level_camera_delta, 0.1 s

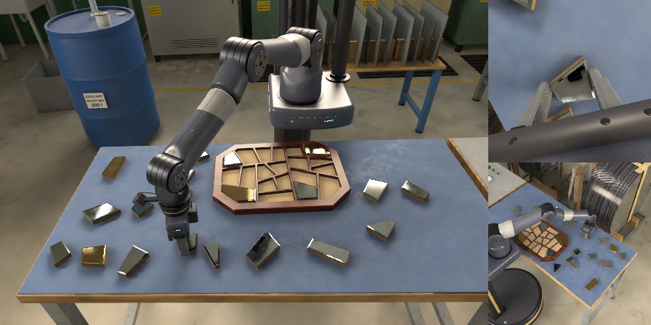R -184 698 564, 0 100 0, -14 0 99, 53. Base. Camera 722, -3 63 78, 100 5 0

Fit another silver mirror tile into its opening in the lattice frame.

R500494500500500500491 B500500500
